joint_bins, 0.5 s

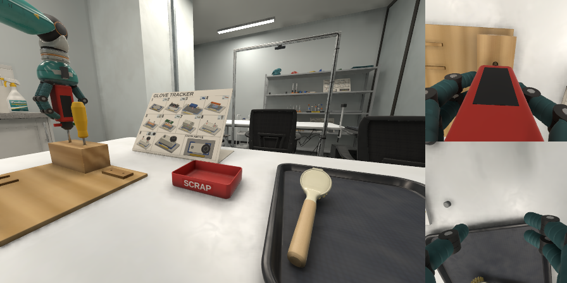R joints 91 95 -41 129 -79 92 61, 427 -278 926, 16 3 -99, -99 1 -16, 65, tips 0 -41 146, 12 41 147, -12 41 147. L joints 101 126 -86 73 -68 87 -19, 316 709 921, 0 0 -100, 99 17 0, 36, tips 0 25 145, 12 -27 146, -12 -27 147. Torso joints 357. Base. Head 34 12. Camera 169 53 933, 81 55 -20, 57 -83 0

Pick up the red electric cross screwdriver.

128 128 128 128 129 128 128 132 128 128 128 128 128 128 128 128 128 138 126 147 116 116 155 127 42 128 128 128 128 128 128 128 128 128 127 128 128 128 128 128
